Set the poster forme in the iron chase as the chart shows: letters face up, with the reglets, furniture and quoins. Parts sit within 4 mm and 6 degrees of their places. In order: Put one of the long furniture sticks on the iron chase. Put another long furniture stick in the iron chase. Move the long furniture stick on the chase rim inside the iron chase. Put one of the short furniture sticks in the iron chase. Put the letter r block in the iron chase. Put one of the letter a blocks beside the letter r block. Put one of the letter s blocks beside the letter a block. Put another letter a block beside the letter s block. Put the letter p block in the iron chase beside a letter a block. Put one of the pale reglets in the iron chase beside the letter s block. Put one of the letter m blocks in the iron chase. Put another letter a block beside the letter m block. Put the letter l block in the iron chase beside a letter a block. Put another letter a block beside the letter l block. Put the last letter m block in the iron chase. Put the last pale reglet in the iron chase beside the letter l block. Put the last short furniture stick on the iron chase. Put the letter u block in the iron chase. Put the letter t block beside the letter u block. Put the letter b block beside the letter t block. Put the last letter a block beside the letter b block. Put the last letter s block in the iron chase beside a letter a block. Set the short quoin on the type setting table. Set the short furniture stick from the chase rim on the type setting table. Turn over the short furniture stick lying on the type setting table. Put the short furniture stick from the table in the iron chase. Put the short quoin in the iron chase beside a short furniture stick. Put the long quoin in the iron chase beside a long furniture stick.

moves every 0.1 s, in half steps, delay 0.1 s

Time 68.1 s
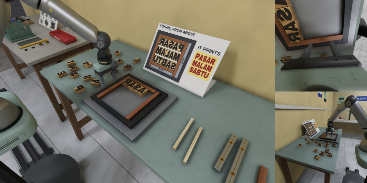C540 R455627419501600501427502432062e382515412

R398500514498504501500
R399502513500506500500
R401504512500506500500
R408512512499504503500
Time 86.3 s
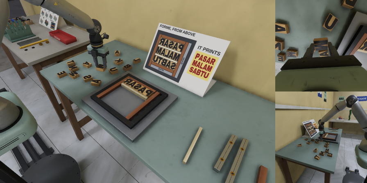C540 R443625457499600501594501467049e385515410

R561498421499432498500
R561500421500432500500
R560500419500432500500e535500460
R560500419499432498500
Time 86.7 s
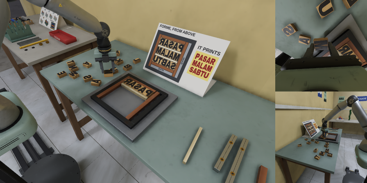C540 R456624440499600500598500520049e394514399

R555504428499438498500
R548508437500444500500
R536510455500456500500
R525514470500470500500
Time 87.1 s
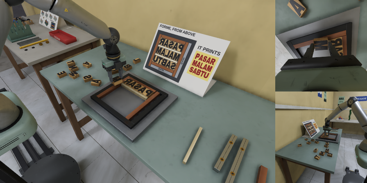C540 R469625423500600500577500563049e402515390

R511510485499484498500
hold
R500498500500500500500
R500502500
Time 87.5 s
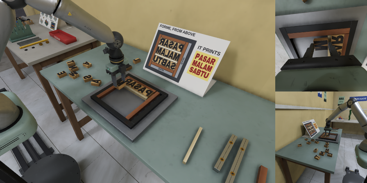C540 R472627419501600500567500574049e404516388

R500504500
R498514501
R499528503501500502500
R497532503
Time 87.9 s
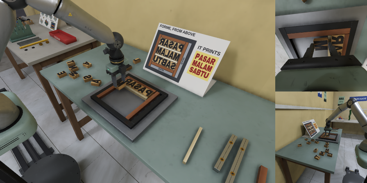C540 R472629419500600500568500574049e405517388

R497530503
R496516502
R498504501500500500514
R500500500500500500504
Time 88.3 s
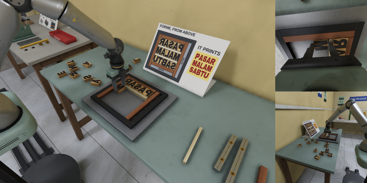C540 R471634420499600500567501574049e408519389

hold
R500500500
R500496500
R500480500
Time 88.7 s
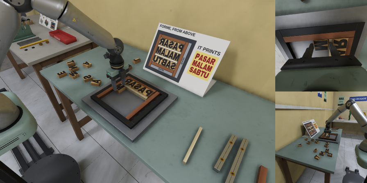C540 R471634420499600500567501574053e408519389

R500464504
R497470529500494496500
R495486556500488489500
R491494579498486486500
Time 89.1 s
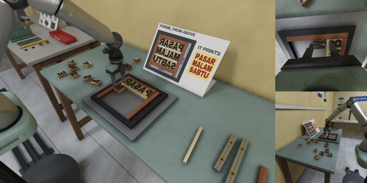C540 R471629424502600500565499576053e405517389

R487496596498482484509
R488500602498480484500
R491500601498480484500
R491498601498480484500
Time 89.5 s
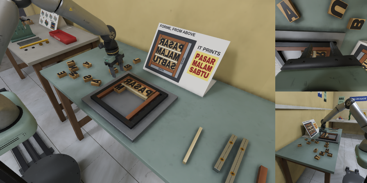C540 R468628445514599500553493584062e401518399

R488498602498482484500
R488498602497482482500e474524563
R490496603495480483500e472528563
R489498604495480483500
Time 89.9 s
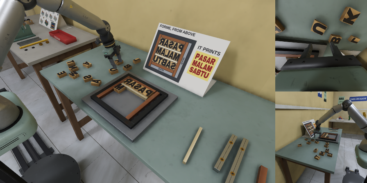C540 R466627469527596500539489591062e396523411

R490502601495482483500
R490502601493482483500
R491500599493482483500
R490498597493482483500
